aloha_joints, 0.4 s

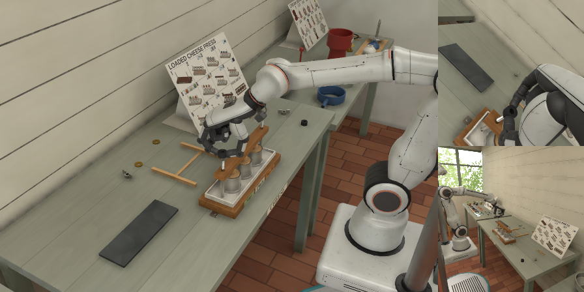R joints -6 -19 124 -8 43 -15, 517 77 1027, 1 1 -100, 99 14 1, 9, tips 25 45 154, 25 85 156, 9 64 89, -14 61 80, -31 59 72. Torso joints 419. Camera 95 1032 1772, 34 -75 -56, -91 -41 0
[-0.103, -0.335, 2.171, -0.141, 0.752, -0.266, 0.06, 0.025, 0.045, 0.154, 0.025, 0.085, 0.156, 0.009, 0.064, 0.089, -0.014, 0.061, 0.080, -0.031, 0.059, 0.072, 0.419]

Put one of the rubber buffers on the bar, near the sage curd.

[-0.110, -0.341, 2.191, -0.149, 0.723, -0.245, 0.00, 0.026, 0.050, 0.152, 0.026, 0.080, 0.154, 0.009, 0.064, 0.089, -0.014, 0.062, 0.079, -0.031, 0.059, 0.072, 0.419]
